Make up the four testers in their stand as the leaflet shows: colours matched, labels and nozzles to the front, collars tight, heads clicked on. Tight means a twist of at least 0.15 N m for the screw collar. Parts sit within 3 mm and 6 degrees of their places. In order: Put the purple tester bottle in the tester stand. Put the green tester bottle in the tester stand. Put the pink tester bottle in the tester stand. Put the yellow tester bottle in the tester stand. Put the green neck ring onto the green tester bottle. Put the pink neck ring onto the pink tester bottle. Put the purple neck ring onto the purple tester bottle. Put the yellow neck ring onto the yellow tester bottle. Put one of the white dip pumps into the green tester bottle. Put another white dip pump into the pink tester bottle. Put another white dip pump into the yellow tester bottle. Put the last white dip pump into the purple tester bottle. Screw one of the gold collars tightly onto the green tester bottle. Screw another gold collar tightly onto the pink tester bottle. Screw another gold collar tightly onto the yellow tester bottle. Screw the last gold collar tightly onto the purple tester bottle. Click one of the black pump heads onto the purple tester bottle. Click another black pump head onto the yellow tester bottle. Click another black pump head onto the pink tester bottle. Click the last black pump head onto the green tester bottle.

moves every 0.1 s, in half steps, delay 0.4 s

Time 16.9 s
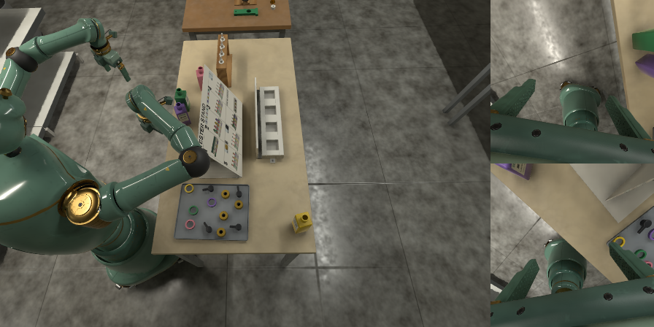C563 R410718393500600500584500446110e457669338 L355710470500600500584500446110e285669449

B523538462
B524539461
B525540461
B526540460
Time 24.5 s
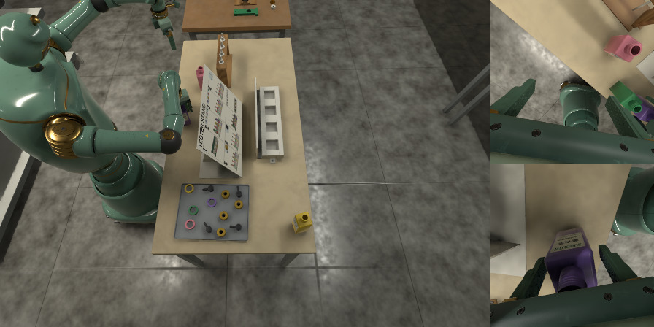C563 R416753447500600500407500462080e424699375 L404710521500600500546500411110e335669538

R500500498500500500493
R500500498
R500498500500500500493
R498498500
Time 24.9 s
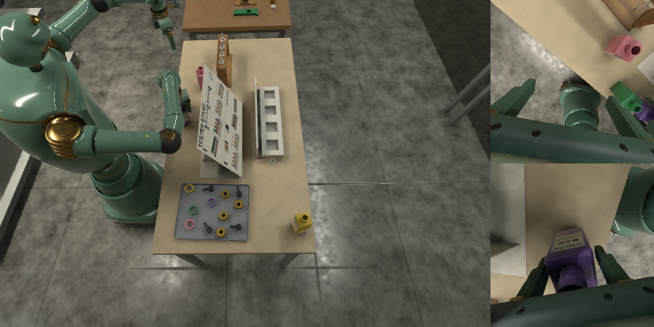C563 R416753447500600500407500462068e424699375 L404710521500600500546500411110e335669538

R498498500500500500493
hold
hold
hold
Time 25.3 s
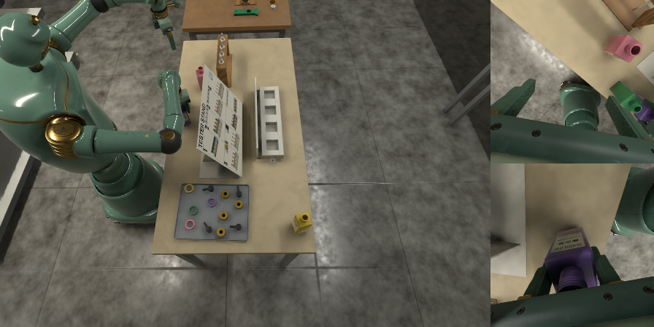C563 R416753447500600500408500462054e424699375 L404710521500600500546500411110e335669538

R500500500500500500493
R500498500
R498486498e500500502
R498470498
R498446496
R496426494500504500500
R494428488498518500500
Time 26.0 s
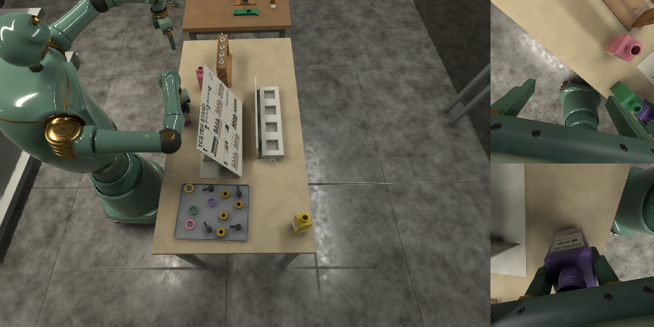C563 R416753447500600500408500462051e424699375 L404710521500600500546500411110e335669538

R492444482498528500500
R494464476500532500500
R497476474500534500500
R494482476500534500500
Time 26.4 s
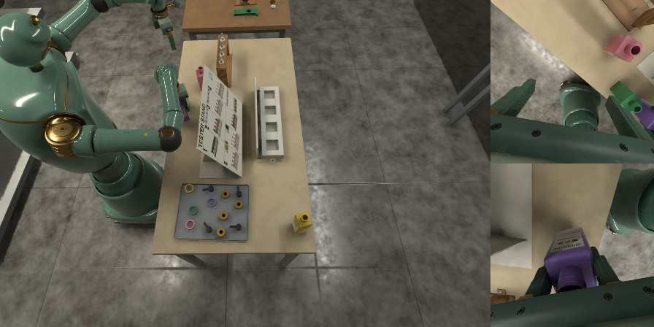C563 R416742446500600501407500463051e426694374 L404710521500600500546500411110e335669538

R492484476500534500500
R492488476498534500500
R492490476498534500500
R492490476500534500500
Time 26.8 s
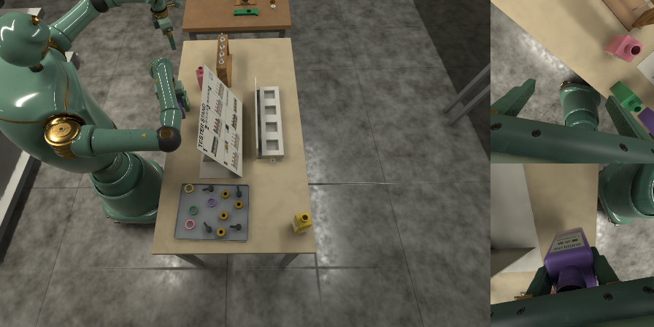C563 R414733441500600500401500486051e427690371 L404710521500600500546500411110e335669538

R490490476500534500500
R492490476500534500500e500496480
R494490476500532500500 L500500498
R494490476500532502500 L500504488500504500500
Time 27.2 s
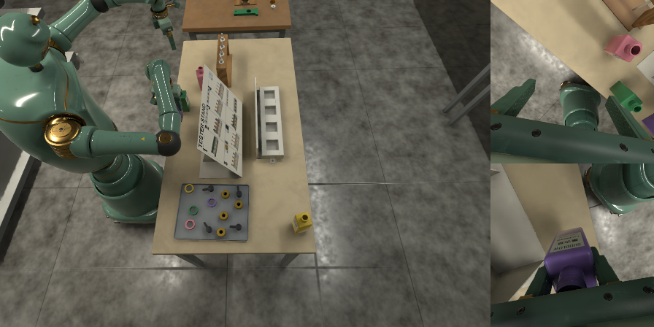C563 R413730436500600500401500513051e427690367 L404710521500600500546500411110e335669538

R494492476500534502500 L503510474500508500493
R494490478500534500500e500490480 L507518454500514500500
R492490478498534500500 L509526434500520500493
R492490476498534500500 L512530420500524500500
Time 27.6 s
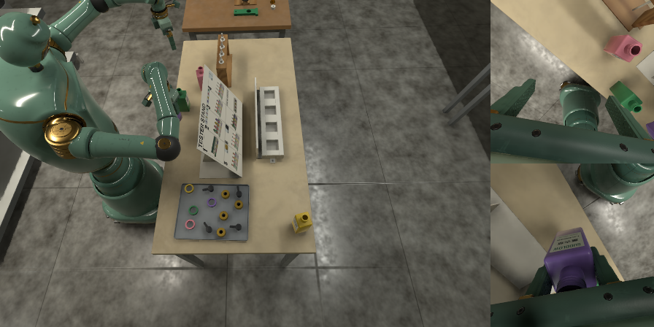C563 R412728431501600500407500538051e427690362 L404710521500600500546500411110e335669538

R490490476500534500500e496496478 L512532410500526500494
R493490474500534500500 L516534408500526500500
R495490474500532500500e498488476 L520536412500526498495
R494492478500530500500 L522536412500526500500
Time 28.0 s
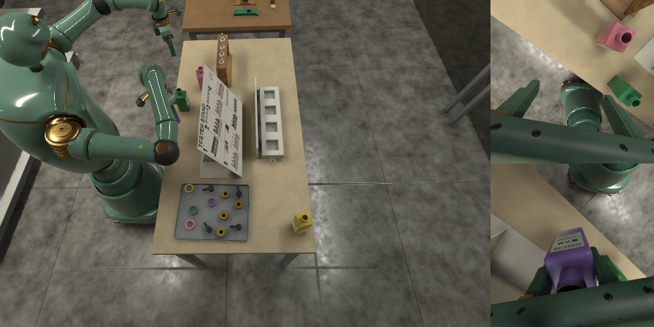C563 R411726426500600500421500561051e427689358 L406714511500600500537500407098e339671536

R496492480500530500500 L522532412498526500495
R496494484500522500500 L518530416498524498500e539530453
R496496490500512500500 L512530422500522498500
R496496496498506500500 L507522442500516500500
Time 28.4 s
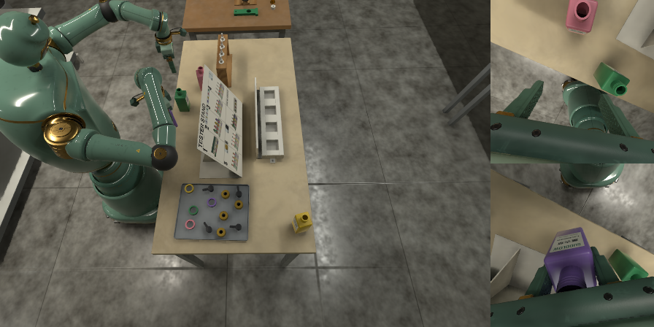C563 R409724421500600500439500579051e426688353 L409722492500600500518500402087e348676529

L505514464500510500500
R500498500500500500500 L500506484500506498500
L498500494500502498503
hold
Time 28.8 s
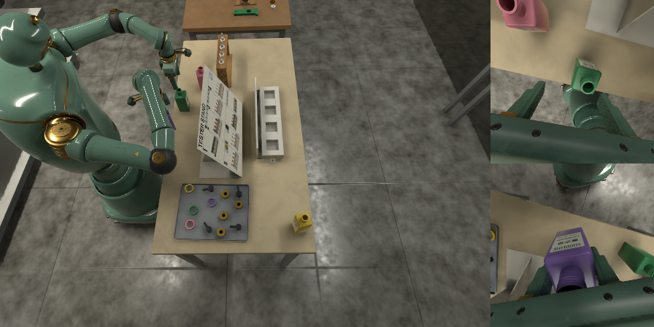C563 R408723417500600500453500588051e425688350 L413729473500600500499500400082e357682518

L500498500498500500495
hold
L498500500500500500500
hold
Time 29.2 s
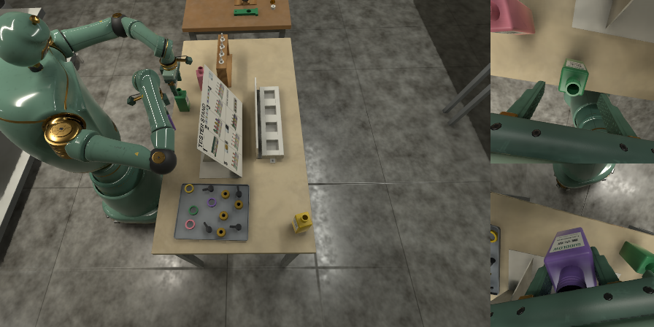C563 R408723417500600500454500589051e425688350 L414731468500600500494500400085e359683515

hold
hold
L500506500
L500514498
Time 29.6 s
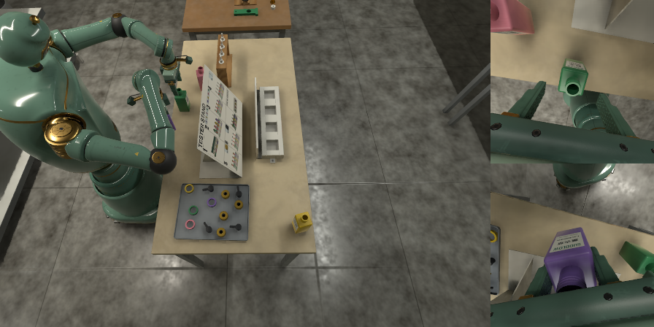C563 R408723417500600500454500589051e425688350 L414731468500600500494500400080e359683515

L500530500
L500544502
L498554500
L496556498e494546496
L496552498
